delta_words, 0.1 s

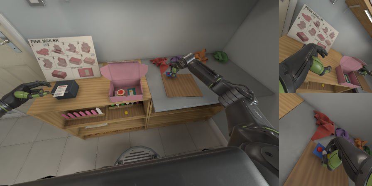R 262 502 584, 0 100 0, 3 0 100, 5, tips 17 32 106, 18 60 107, 6 44 66, -10 42 59, -21 41 53. L -463 352 303, 87 26 42, 43 0 -90, 41, tips 15 -19 124, 23 -75 125, 6 -75 125, -10 -41 66, -21 -39 60. Base. Head -8 52. Camera 542, 0 79 62, 100 0 0

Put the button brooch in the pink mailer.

R up 24 tipaway 0 close 2t500501499i500498499m500500501r500500500l500500500 L right 0t499500500i500500500m500500500r500500500l500500500 B500500500
